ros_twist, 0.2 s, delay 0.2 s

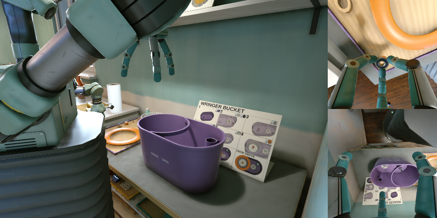R 360 -127 1280, 0 0 -100, 0 100 0, 142, tips 0 -82 147, 71 41 147, -71 41 147. L 130 579 877, 0 0 -100, 54 -84 0, 28, tips 0 21 146, 19 -11 146, -20 -12 146. Base. Camera 269 -629 1332, 23 93 -29, 97 -25 -1

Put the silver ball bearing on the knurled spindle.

right_twist: {linear: {x: 0.000, y: 0.000, z: 0.000}, angular: {x: 0.00, y: 0.00, z: 0.00}}
right_gripper: {position: 0.142}
right_thumb: {thumb_x: 0.000, thumb_y: 0.000, thumb_z: 0.000}
right_index: {index_x: 0.000, index_y: 0.000, index_z: 0.000}
right_middle: {middle_x: 0.000, middle_y: 0.000, middle_z: 0.000}
left_twist: {linear: {x: 0.122, y: -0.142, z: 0.126}, angular: {x: 0.01, y: -0.01, z: 0.03}}
left_gripper: {position: 0.013}
left_thumb: {thumb_x: 0.000, thumb_y: 0.000, thumb_z: 0.000}
left_index: {index_x: 0.005, index_y: 0.000, index_z: 0.003}
left_middle: {middle_x: -0.003, middle_y: -0.005, middle_z: 0.003}
cmd_vel: {linear: {x: 0.000, y: 0.000}, angular: {z: 0.00}}
